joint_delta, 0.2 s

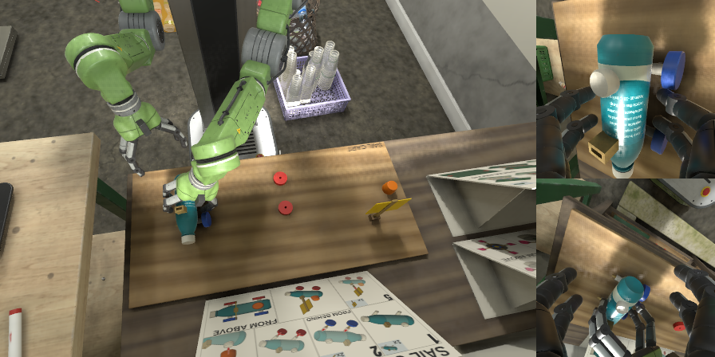R joints 5 -31 55 101 129 148 -3, 420 -193 125, 22 12 -97, -52 85 -1, 110, tips 18 -63 147, 18 63 147, -18 62 147, -18 -62 147. L joints -27 20 31 50 56 -108 -26, 539 -145 61, -1 -41 -91, 0 91 -41, 68, tips 19 42 146, 18 -41 147, -18 -42 147, -18 42 146. Torso joints 662. Base. Camera 798 -10 740, -39 12 -91, 18 98 5

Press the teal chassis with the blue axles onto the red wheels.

R500500500500500500500498t500503500i500498500m500498500r500502500 L500500500500500500500498t500497500i500503500m500503500r500497500 B500500500
